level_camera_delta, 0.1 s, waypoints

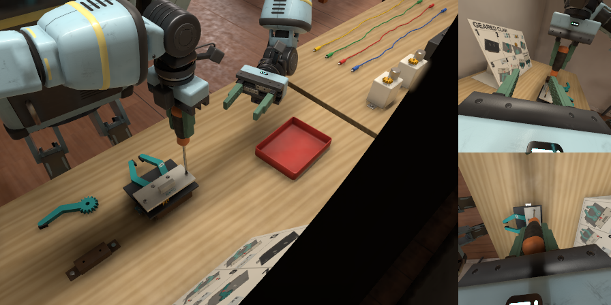R -85 483 512, 0 100 0, 78 0 -63, 29. L 38 490 580, -48 0 -88, -88 1 48, 60. Base. Camera 688, 1 74 68, 100 -2 0

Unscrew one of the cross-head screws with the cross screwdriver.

R501503500500424500471 L500501500500499500500 B499500500
